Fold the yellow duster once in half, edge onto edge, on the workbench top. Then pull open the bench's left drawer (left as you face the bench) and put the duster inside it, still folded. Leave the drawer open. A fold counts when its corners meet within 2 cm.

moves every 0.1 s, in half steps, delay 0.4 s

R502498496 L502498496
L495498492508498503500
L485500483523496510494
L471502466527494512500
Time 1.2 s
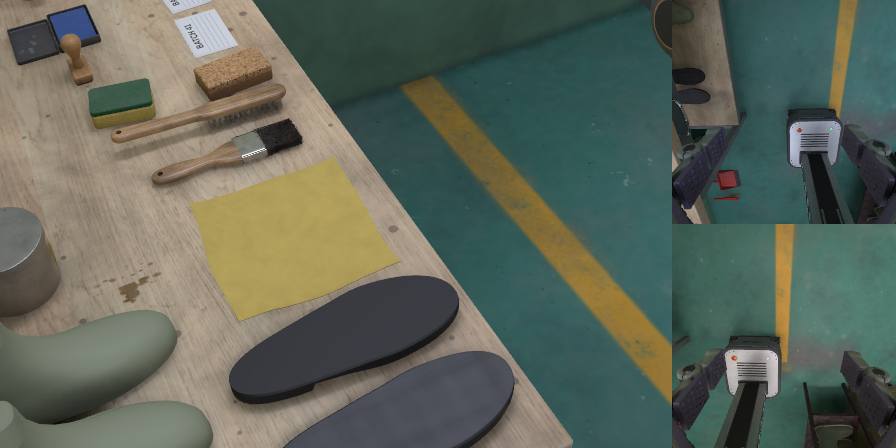C548 R663671547500600500591500541106e697630474 L565655502500600500591500541106e597624431

L458504449523492508493
L445506436514488503500
L432510425510486501492
L425512416506484500500
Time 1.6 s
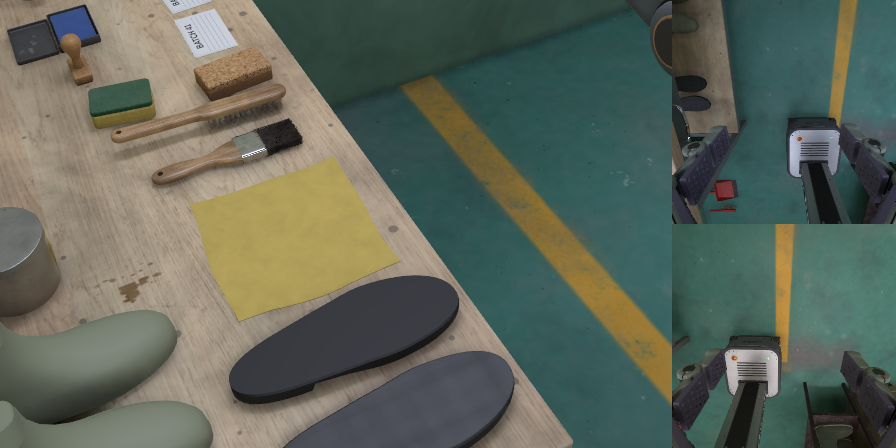C548 R663671547500600500591500541106e697630473 L561655498494599512590500544099e596632426

L420512410502482498492
L420510408496482498500
L420510406492482499492
L422512408490480499500
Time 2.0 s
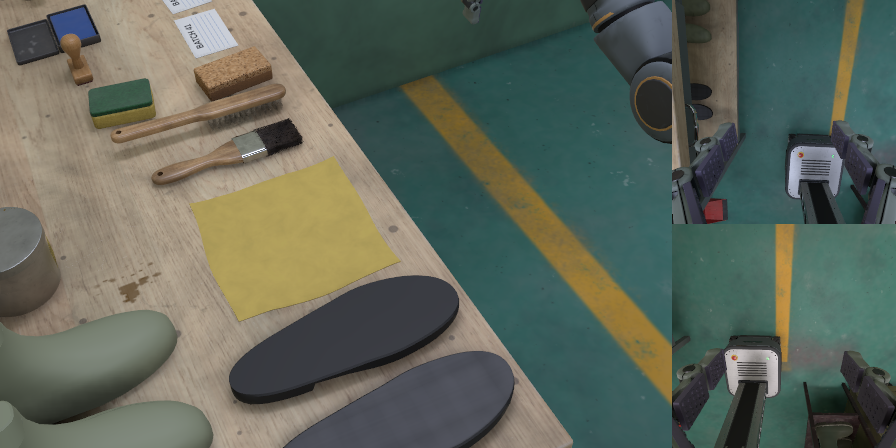C548 R663671547500600500591500541106e697630474 L550657486492598519586497551088e587640412

L420514408488480499493
L422516408488480501500
L422516408492480503493
L422518408498482504500
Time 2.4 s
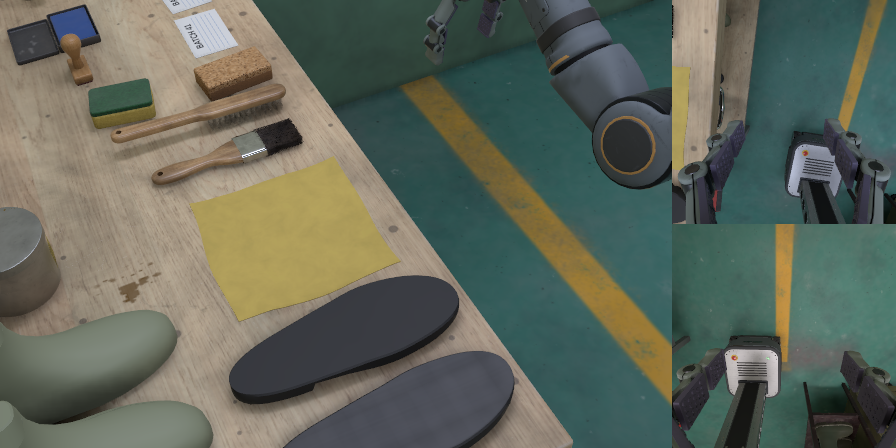C548 R663671546500600500591500541106e697629474 L532660467491599513578499562075e574639397

L422520408502482506493
L422522410504482506500
L424524410504482506493
L425526412504482506500
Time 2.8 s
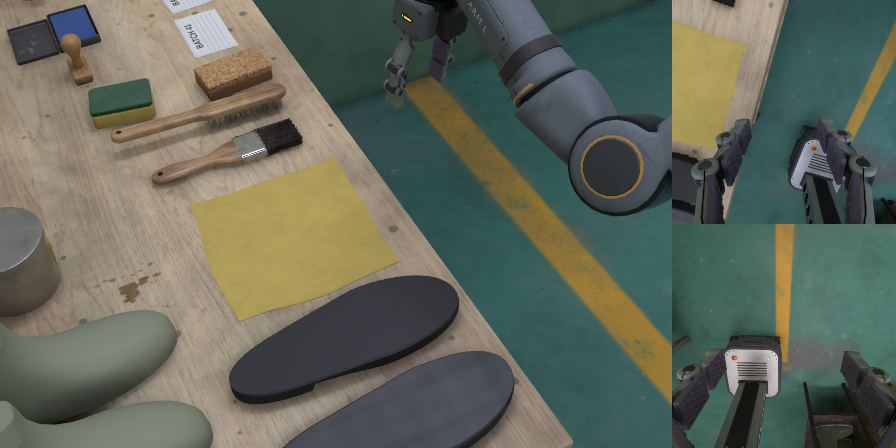C548 R663671547500600500591500542106e696629474 L518663452489599508571502571065e566634383

L425530412504482506493
L425530414504482506500
L425530412504482506493
L425532412504484506500
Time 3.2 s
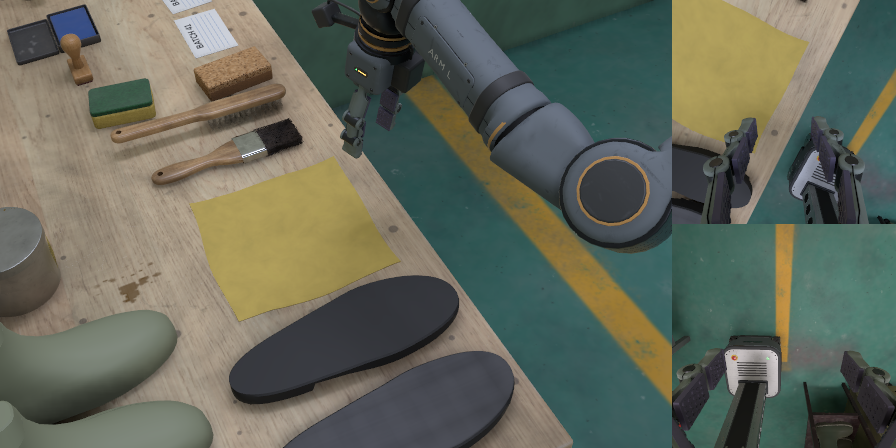C548 R663671546500600500591500541106e697629474 L501669434485598509561502580052e560626366

L425532412504484506494
L429532414505484508500
L431530417505482508496
R504498500 L440528427502484506500
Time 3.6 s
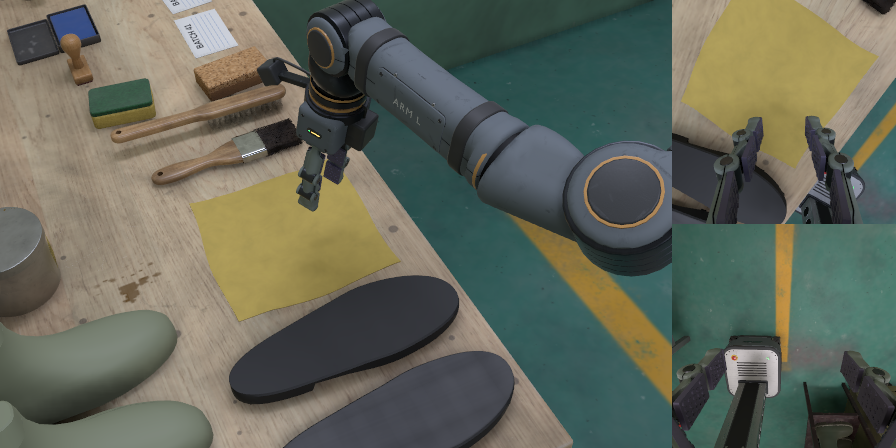C548 R663671546500600500591500542106e697629474 L486676418481598510551501586040e557619357

L449524438502488504500
L462518453500490504500
L475512466500492504500
L486506481
